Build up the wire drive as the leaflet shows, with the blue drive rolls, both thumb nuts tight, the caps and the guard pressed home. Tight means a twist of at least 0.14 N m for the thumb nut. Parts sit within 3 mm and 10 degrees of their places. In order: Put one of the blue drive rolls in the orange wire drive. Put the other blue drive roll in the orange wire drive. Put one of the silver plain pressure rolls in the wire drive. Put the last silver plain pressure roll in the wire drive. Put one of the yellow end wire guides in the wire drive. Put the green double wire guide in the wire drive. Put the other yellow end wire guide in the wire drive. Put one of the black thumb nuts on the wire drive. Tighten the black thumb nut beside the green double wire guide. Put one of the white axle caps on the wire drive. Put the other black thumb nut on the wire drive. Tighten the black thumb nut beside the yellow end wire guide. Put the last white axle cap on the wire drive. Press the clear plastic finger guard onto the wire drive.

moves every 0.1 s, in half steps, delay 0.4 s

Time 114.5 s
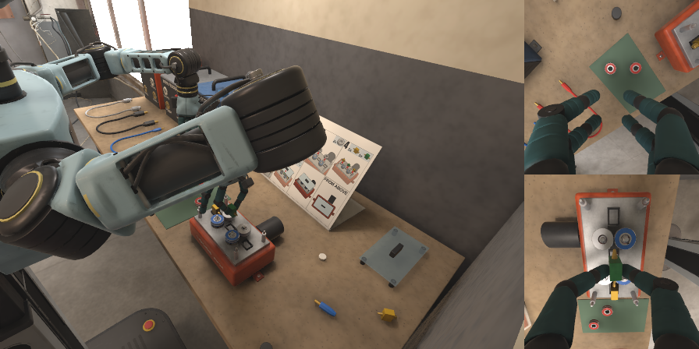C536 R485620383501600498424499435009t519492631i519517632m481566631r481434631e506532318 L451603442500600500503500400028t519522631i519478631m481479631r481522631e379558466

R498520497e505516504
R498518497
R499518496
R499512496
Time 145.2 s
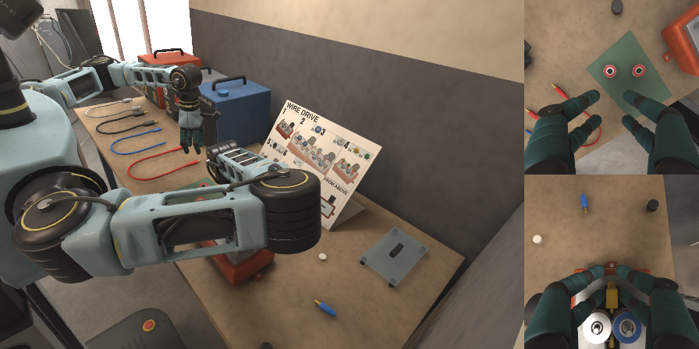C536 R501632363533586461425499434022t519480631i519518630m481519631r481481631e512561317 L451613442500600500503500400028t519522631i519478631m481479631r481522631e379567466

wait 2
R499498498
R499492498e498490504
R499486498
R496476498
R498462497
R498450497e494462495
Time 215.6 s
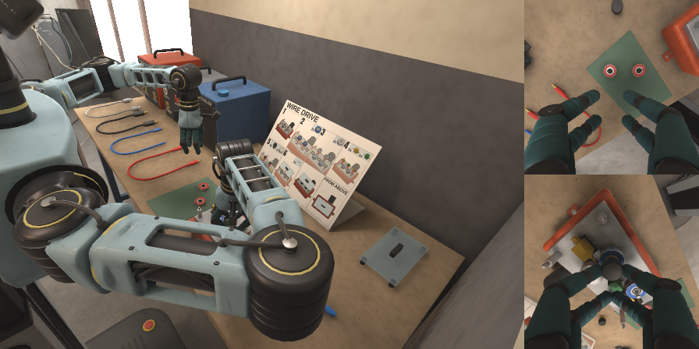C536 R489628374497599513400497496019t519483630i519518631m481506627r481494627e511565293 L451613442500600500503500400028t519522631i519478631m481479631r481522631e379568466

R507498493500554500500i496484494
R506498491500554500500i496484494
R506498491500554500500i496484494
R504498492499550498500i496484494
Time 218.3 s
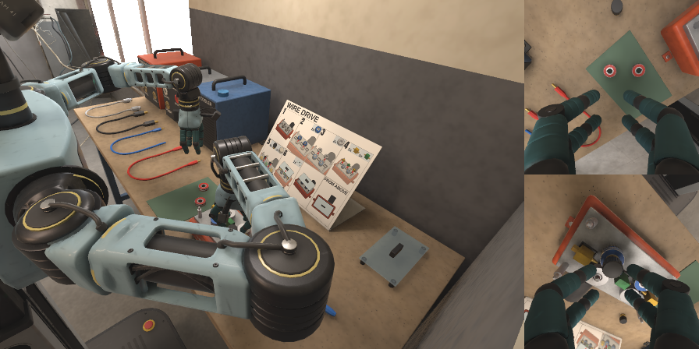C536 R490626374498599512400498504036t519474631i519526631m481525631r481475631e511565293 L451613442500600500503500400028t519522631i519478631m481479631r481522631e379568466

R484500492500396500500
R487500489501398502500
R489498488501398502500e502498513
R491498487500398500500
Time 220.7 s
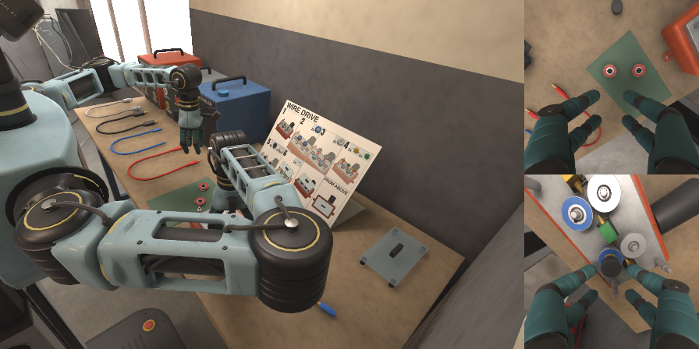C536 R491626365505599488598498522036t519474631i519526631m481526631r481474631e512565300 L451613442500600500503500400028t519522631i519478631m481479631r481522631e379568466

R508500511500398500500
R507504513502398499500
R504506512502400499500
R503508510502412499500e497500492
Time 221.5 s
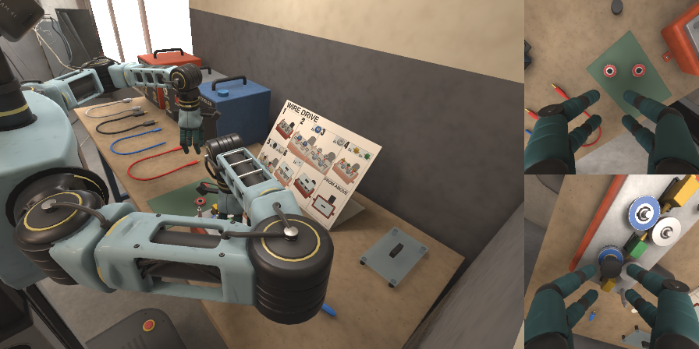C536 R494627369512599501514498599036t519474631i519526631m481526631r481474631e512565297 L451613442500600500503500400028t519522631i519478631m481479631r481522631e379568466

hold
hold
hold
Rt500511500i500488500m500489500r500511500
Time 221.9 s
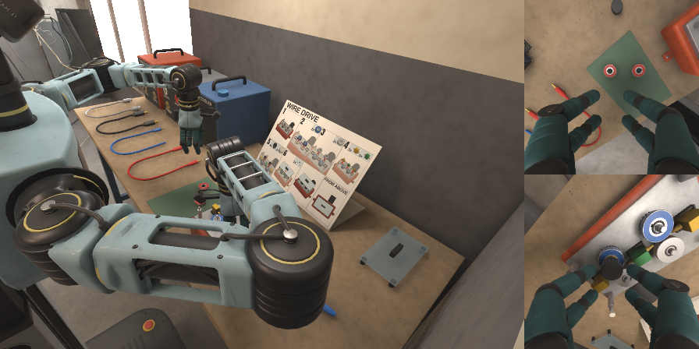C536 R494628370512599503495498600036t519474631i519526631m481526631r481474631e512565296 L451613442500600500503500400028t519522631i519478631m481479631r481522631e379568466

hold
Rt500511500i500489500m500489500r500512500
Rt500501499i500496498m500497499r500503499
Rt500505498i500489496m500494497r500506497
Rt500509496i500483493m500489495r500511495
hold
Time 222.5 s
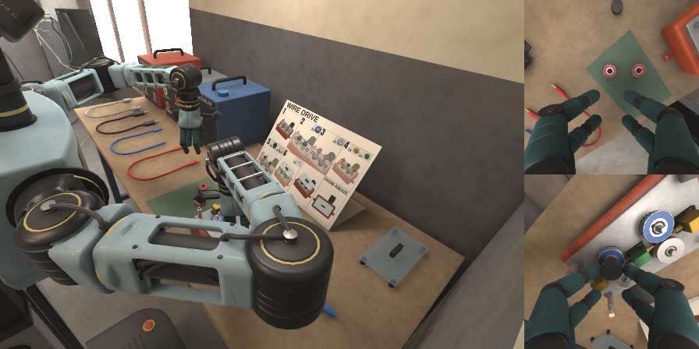C536 R494628370512599503495498600022t519481631i519519632m481517631r481482631e512565296 L451613442500600500503500400028t519522631i519478631m481479631r481522631e379568466

Rt500511496i500482493m500490496r500509496
Rm500495498r500505498
hold
hold
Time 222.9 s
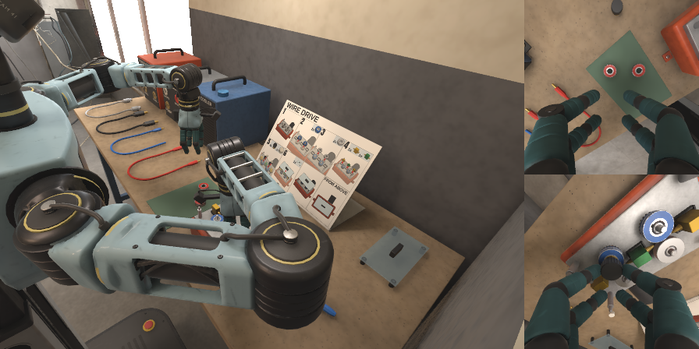C536 R494628370512599503495498600020t519482631i519518631m481509628r481491628e512565296 L451613442500600500503500400028t519522631i519478631m481479631r481522631e379568466

R498498497500508500500
R498498494500518500500
R497498492500530500500
R497500492499542498500
R496500491499550498500
R497500492500554500500
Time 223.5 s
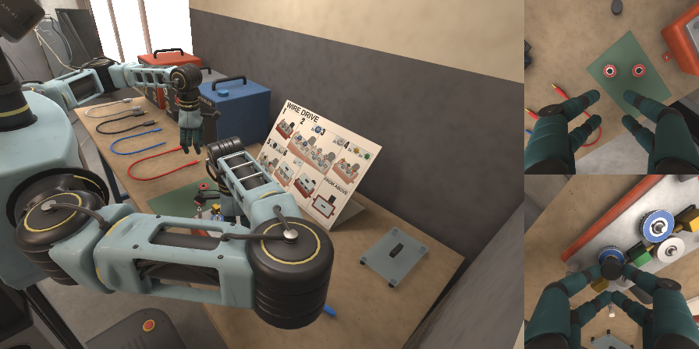C536 R494628370512599503496498600020t519482630i519518631m481506627r481493627e512565296 L451613442500600500503500400028t519522631i519478631m481479631r481522631e379568466

R497498492500554500500
R495498494500554500500
R494498492500554500500
R493498493500554500500
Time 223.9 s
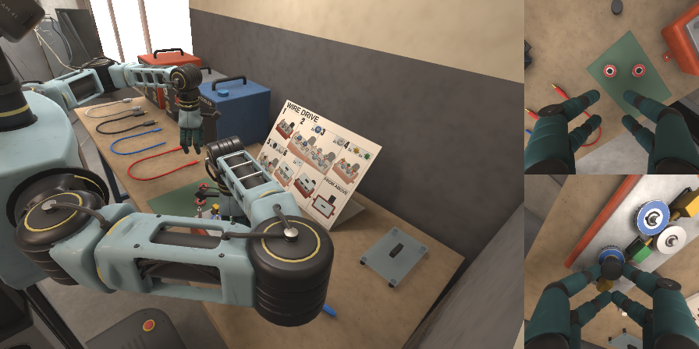C536 R494628369513599499520498598020t519482630i519518631m481506627r481493627e512565297 L451613442500600500503500400028t519522631i519478631m481479631r481522631e379568466

R493498493500554500500
R493498493500554500500
R493498493500554500500e500494507
R493496493500556500500
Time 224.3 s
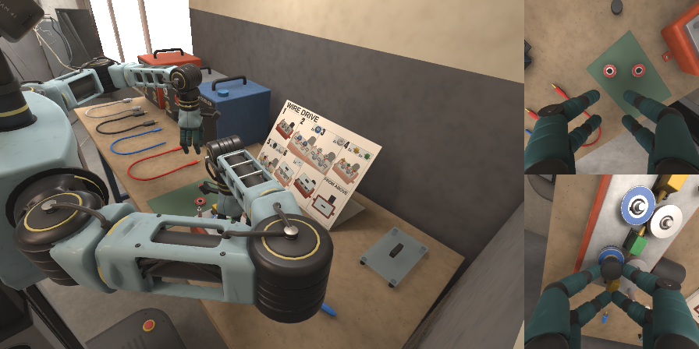C536 R494628367512599496549498587020t519482630i519518631m481506627r481493627e512566298 L451613442500600500503500400028t519522631i519478631m481479631r481522631e379568466

R494496495500556500500
R494496495500554500500
R492496496500554500500
R490498497502554499500
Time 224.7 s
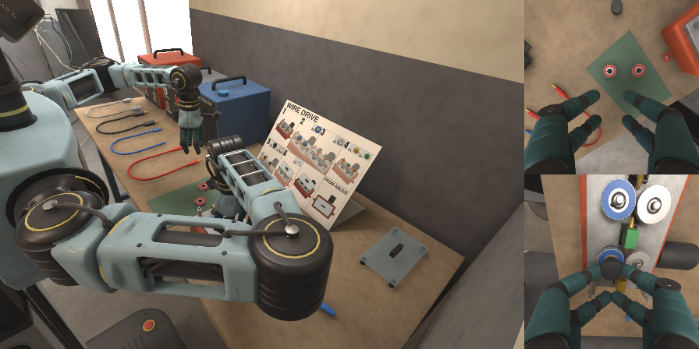C536 R493628366510599492573498569020t519482630i519518631m481506627r481493627e512565299 L451613442500600500502500400028t519522631i519478631m481479631r481522631e379568466

R490498497502554499500
R490496497500556500500
R489496498500556500500
R489498498500554500500
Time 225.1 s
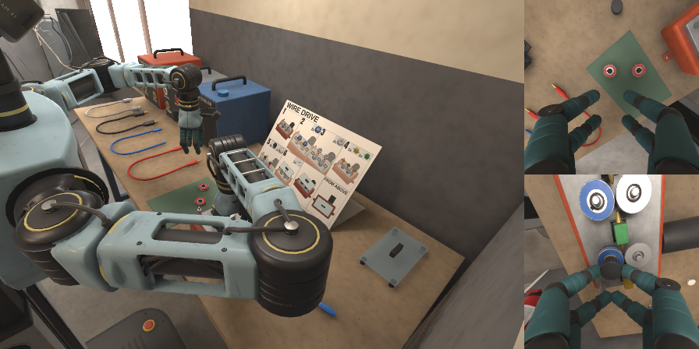C536 R492628365507599489590498543020t519482631i519518631m481506627r481493627e512566299 L451613442500600500503500400028t519522631i519478631m481479631r481522631e379568466

R489498498500554500500
R490498500500554500500
R490498500500554500500e500496500
R493498500502554499500
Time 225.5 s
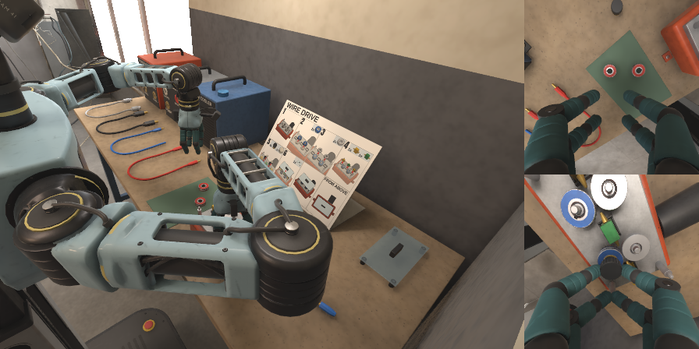C536 R490628364504599488599498514020t519482631i519518631m481506627r481493627e512566300 L451613442500600500503500400028t519522631i519478631m481479631r481522631e379568466

R494498502502554499500
R492498503500556500500
R492498503500556500500
R492498503500556500500
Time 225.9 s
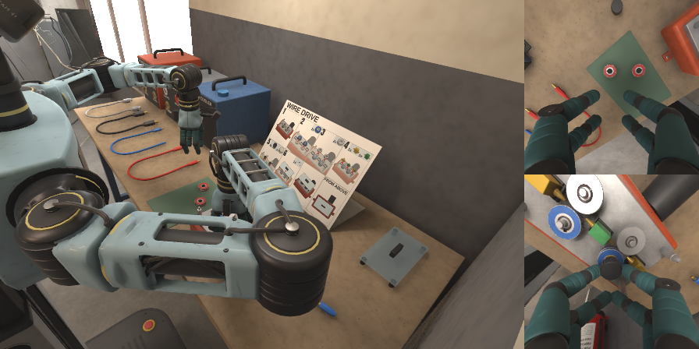C536 R489628364500599487599498484020t519482630i519518631m481506627r481493627e512566300 L451613442500600500503500400028t519522631i519478631m481479631r481522631e379569466

R492498503500554500500
R494498505500554500500
R494498505500554500500
R495498506502554499500
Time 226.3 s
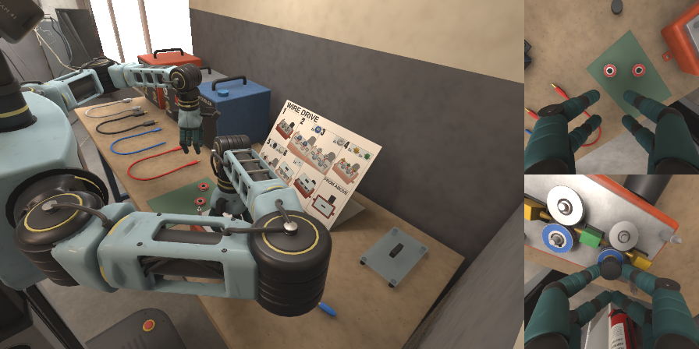C536 R488628365496599488589498454020t519481631i519517631m481506627r481493627e512566300 L451613442500600500503500400028t519522631i519478631m481479631r481522631e379569466

R495498506500556497500e500496497
R496498505500554497500
R497498507500546500500
R498498504500536500500
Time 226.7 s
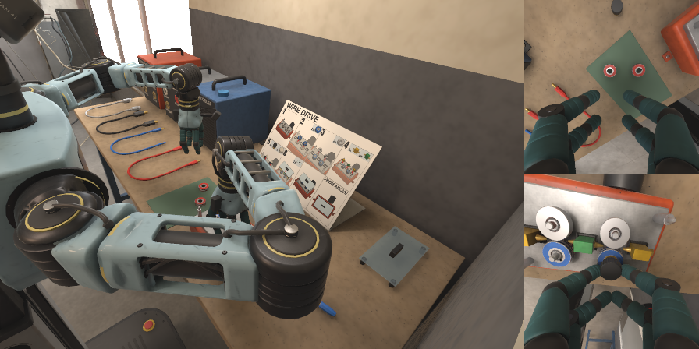C536 R486628365493599489574498433020t519482631i519517631m481506627r481493627e512567299 L451613442500600500503500400028t519522631i519478631m481479631r481522631e379569466

R500498503500524500500
hold
hold
hold
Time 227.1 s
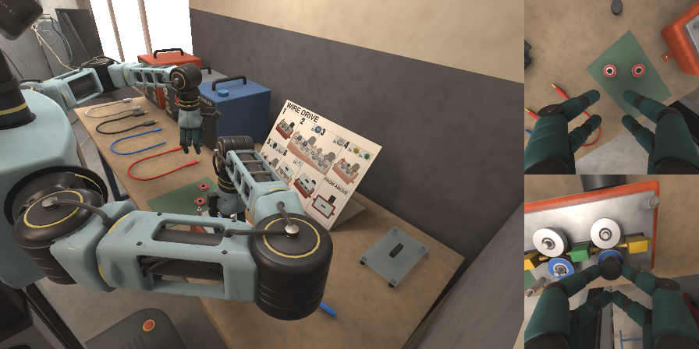C536 R485628367490599492549498413020t519482630i519517631m481506627r481493627e512566299 L451613442500600500503500400028t519522631i519478631m481479631r481522631e379568466

hold
R502498499502508499500
R501498502502516499500
R502498503502530499500
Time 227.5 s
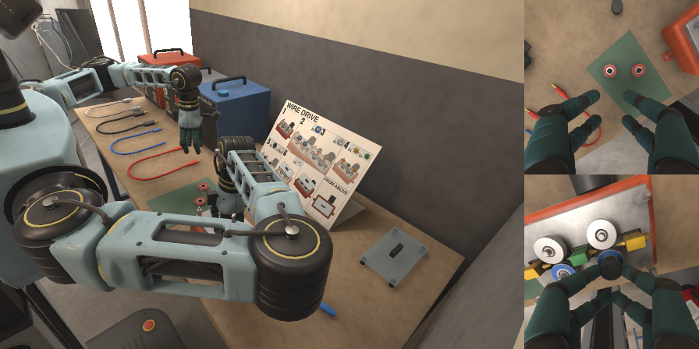C536 R485628367489599492542498409020t519482630i519517631m481506627r481493627e512567299 L451613442500600500503500400028t519522631i519478631m481479631r481522631e379568466

R502496506500542500500
R502496506500550500500
R502496506500552500500
R502496506500554497500e498494494
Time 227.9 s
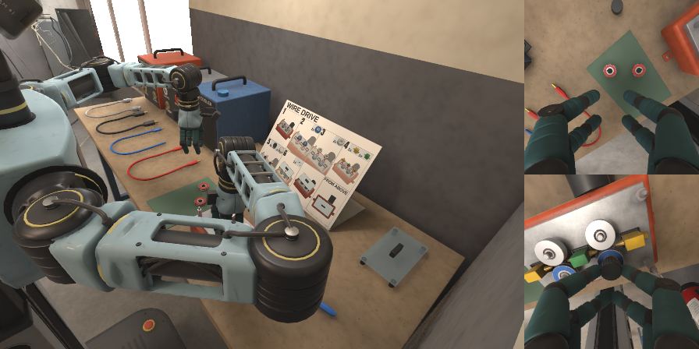C536 R485628367489599493537498407020t519482631i519517631m481506627r481493627e512567298 L451613442500600500503500400028t519522631i519478631m481479631r481522631e379568466

R502496506500554497500
R502498506500556497500
R499498506500554500500
R499498506500554500500
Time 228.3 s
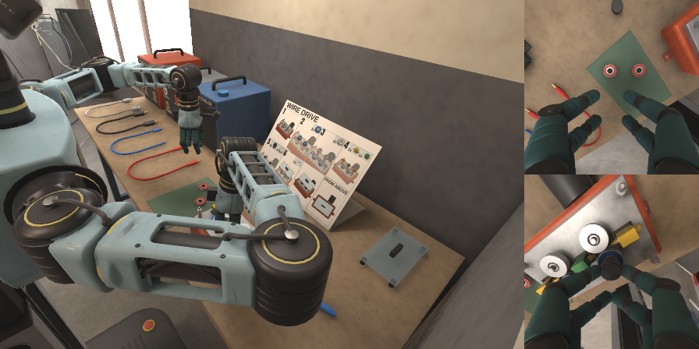C536 R485628369487599497507498400020t518481631i519517631m481506627r481493627e512567297 L451613442500600500503500400028t519522631i519478631m481479631r481522631e379568466

R499498506500554500500i499484494
R502500506500556500500i499484494
R504500505500556500500i499484494
R504500505500556500500i499484494
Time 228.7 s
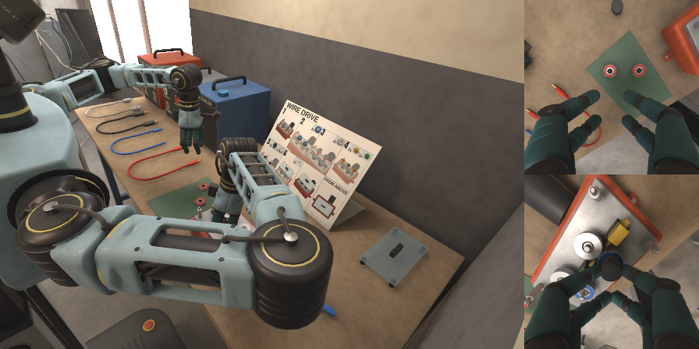C536 R485628370487599501477498403019t518482630i519517631m481506627r481493627e512566296 L451613442500600500503500400028t519522631i519478631m481479631r481522631e379569466

R502500503500556500500i498484494
R502500503500556500500i498484494e499496496
R502500503500554500500i498483493
R501500504500554500500i498484493
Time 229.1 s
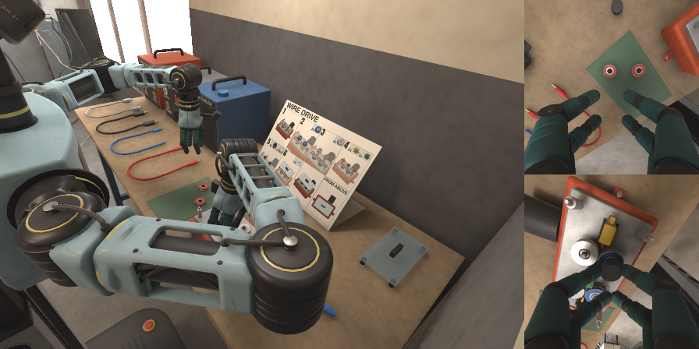C536 R485628371488599504449498414020t518482630i519517631m481506627r481493627e511567295 L451613442500600500503500400028t519522631i519478631m481479631r481522631e379569466

R499500506500554500500i498484494
R502500506500556500500i498484494
R502500503500556500500i498484494
R504500502500556500500i498484494
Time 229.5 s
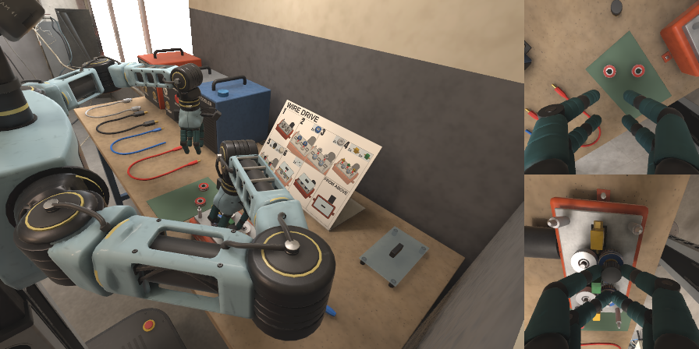C536 R487628372490599508425498433019t518482630i519517631m481506627r481493627e511566294 L451613442500600500502500400028t519522631i519478631m481479631r481522631e379568466

R506500501500554500500i498484494
R505500504500554500500i498484494e500494500
R505500504500554500500i498484494
R506500505500556500500i498484494
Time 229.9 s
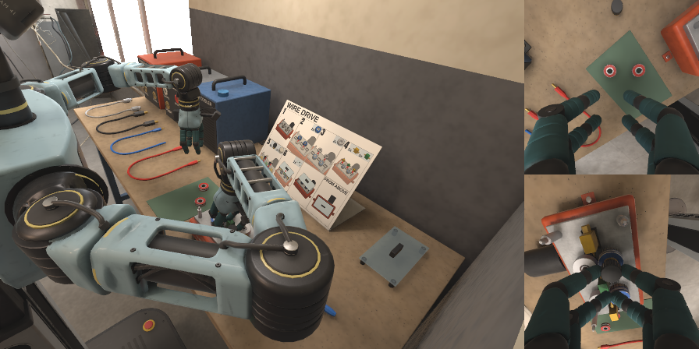C536 R487628373493599510409498459020t518482630i519517631m481506627r481493627e511566293 L451613442500600500503500400028t519522631i519478631m481479631r481522631e379568466

R507500507502556499500i498484494
R507500507502556499500i498484494
R509500509502556499500i498484493
R509500506500556500500t500509497i498483493
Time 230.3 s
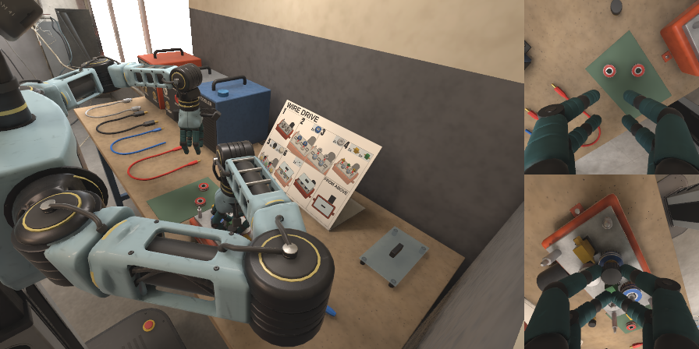C536 R489628372496599511401497488019t519482630i519517631m481506627r481493627e511566292 L451613442500600500502500400028t519522631i519478631m481479631r481522631e379568466

R510500503502554499500i498483493
R510500503502554499500i498483493
R509498506502556499500i497483493e500492507
R509498506502556499500i497483493
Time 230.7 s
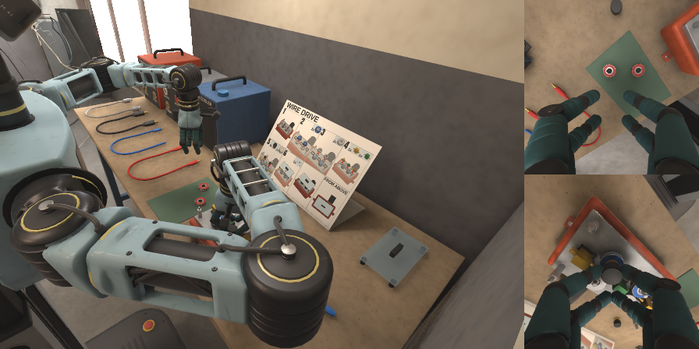C536 R490628373500599512402497519018t519483630i519518631m481506627r481493627e511566292 L451613442500600500502500400028t519522631i519478631m481479631r481522631e379568466

R510498507502554499500i497483494
R510498507500546500500
R509498506502536499500
R508498504502524499500
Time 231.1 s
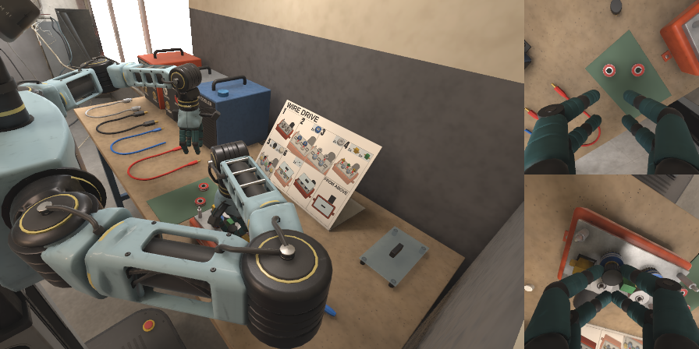C536 R491628372503599512412497547018t519484630i519518630m481506627r481493627e511566293 L451613441500600500502500400028t519522631i519478631m481479631r481522631e379569466

hold
hold
hold
hold
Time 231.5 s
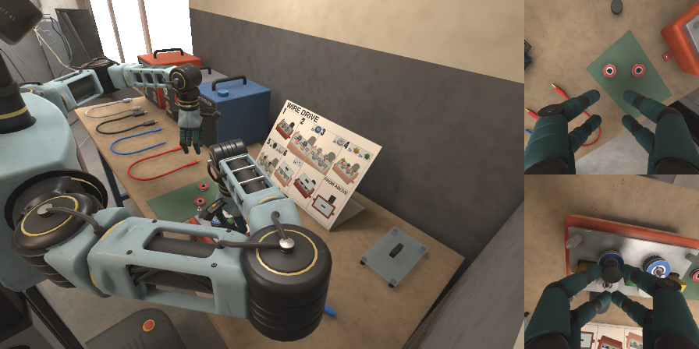C536 R492628372506599511424497565019t519483630i519518631m481506627r481493627e511565293 L451613442500600500503500400028t519522631i519478631m481479631r481522631e379569466

hold
Rt500505498i500491497m500498499r500502499
Rt499500500i500499500m500501500r500501500
Rt500498500i500502500m500502500r500498500
R501500502t500496500i500504500m500504500r500496500
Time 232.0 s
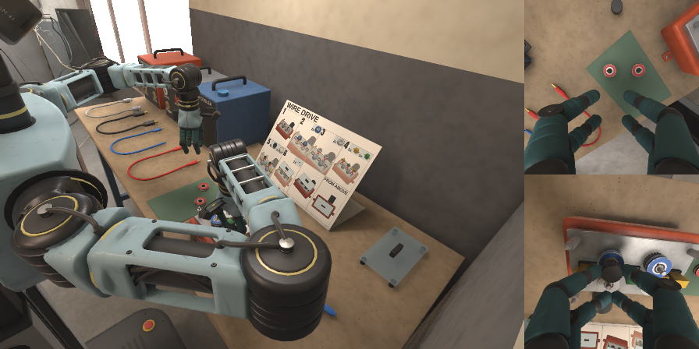C536 R492628372506599511426497567020t519483630i519518631m481506627r481493627e511565293 L451613442500600500503500400028t519522631i519478631m481479631r481522631e379569466

Rt500493500i500506500m500511502r500489502
Ri500506500m500513503r500487503
Rt500497501i500503500m500512503r500488503
Rm500509502r500491502
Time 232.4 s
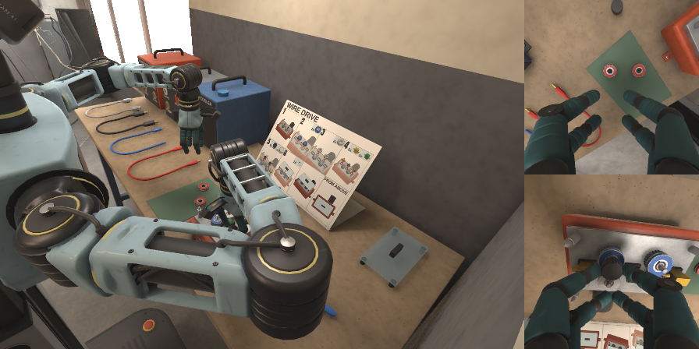C536 R493628373506599511426497567025t519480630i519521631m481508627r481492627e511565294 L451613442500600500503500400028t519522631i519478631m481479631r481522631e379569466

R499498498
R499496498r500496501
R497496500499496498500m500502501
R494494499499490498500
